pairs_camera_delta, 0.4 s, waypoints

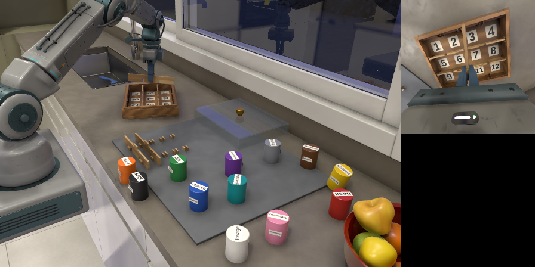R -195 -220 1397, -7 89 46, 4 -46 89, 5. Base. Camera 563, 0 -89 -46

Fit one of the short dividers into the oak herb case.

position x=-15 y=-4 z=+67 rotation rx=+0.2 ry=-8.5 rz=-4.2 grip=-5 | base forward=+0 left=+0 turn_left=+0.0
